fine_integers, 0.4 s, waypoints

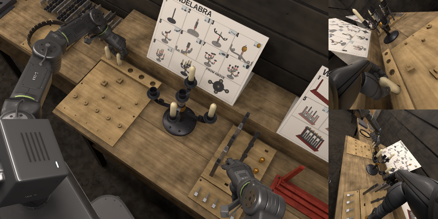R 471 -225 324, 0 0 -100, 44 90 0, 81, tips 13 -10 103, 18 89 104, 3 89 105, -11 90 102, -24 88 86. L 536 504 79, 0 -1 -100, -54 84 -1, 14, tips 12 -27 104, 20 -55 105, 5 -52 104, -8 -34 52, -17 -33 48. Base. Camera 188 -290 1190, 28 37 -89, 80 -59 1
47144,-22469,32419,-7108,-30587,0,8060,1255,-1028,10331,1773,8899,10427,333,8949,10526,-1052,8992,10217,-2365,8785,8575,53558,50444,7872,8833,-30133,95,1409,1228,-2653,10356,2042,-5462,10547,452,-5181,10363,-803,-3406,5248,-1729,-3303,4751,0,0,0

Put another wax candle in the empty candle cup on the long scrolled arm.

47124,-22483,32424,-7107,-30582,-20,8060,1253,-1026,10332,1776,8898,10428,330,8947,10526,-1056,8989,10218,-2367,8783,8577,53503,50511,8519,8950,-30108,62,6,1427,-3658,10053,1879,-4478,10264,472,-4936,10279,-800,-3404,4973,-1736,-3305,4515,0,9,7
